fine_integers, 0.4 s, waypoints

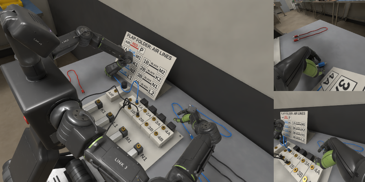R 471 -336 159, -16 66 -73, 97 24 0, 14, tips 15 27 124, 15 67 125, 6 44 74, -10 40 66, -22 39 60. L 493 279 9, 17 40 -90, 96 -28 6, 14, tips 15 -26 125, 15 -67 125, 7 -43 74, -10 -40 66, -21 -39 60. Base. Camera -28 -564 826, 48 51 -71, 76 -64 6
47090,-33554,15895,-15305,-19539,-6041,1357,1514,2671,12428,1533,6695,12526,644,4360,7419,-1004,4027,6619,-2162,3921,5969,49315,27949,922,-22797,-17317,-5745,1409,1470,-2607,12470,1502,-6697,12529,661,-4335,7445,-975,-4049,6564,-2146,-3903,5986,0,0,0

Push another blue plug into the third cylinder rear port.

47105,-33652,15867,-15303,-19538,-6045,1378,1501,2586,12442,1546,6630,12502,632,4384,7477,-1006,4035,6594,-2155,3935,6016,49468,27820,722,-22038,-17729,-5551,1412,1456,-2621,12469,1482,-6705,12525,650,-4367,7459,-975,-4048,6624,-2134,-3908,6001,13,20,-2
